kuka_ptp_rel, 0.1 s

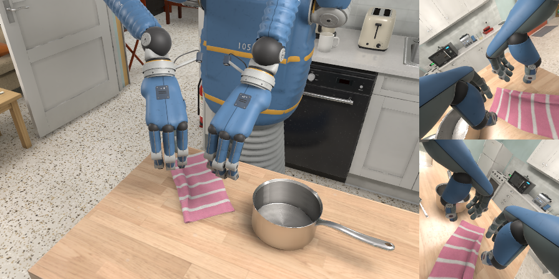R joints 111 20 61 92 -97 -38 47, 739 30 134, -2 1 -100, 83 56 -1, 47, tips 27 39 198, 37 112 200, 7 112 199, -22 112 194. L joints 143 -5 6 112 1 8 2, 708 168 133, 2 -4 -100, -100 8 -2, 48, tips 26 -38 198, 37 -112 200, 7 -112 200, -22 -112 193. Torso joints 330. Camera 1427 462 737, -74 -36 -57, -43 90 1

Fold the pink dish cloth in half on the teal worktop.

R: PTP_REL {A1 -1.49, A2 0.78, A3 1.38, A4 -1.02, A5 3.56, A6 0.07, A7 -7.80}
R: GRIP(47.7)
L: PTP_REL {A1 0.77, A2 -4.03, A3 -0.23, A4 1.04, A5 3.55, A6 0.15, A7 2.92}
L: GRIP(48.5)
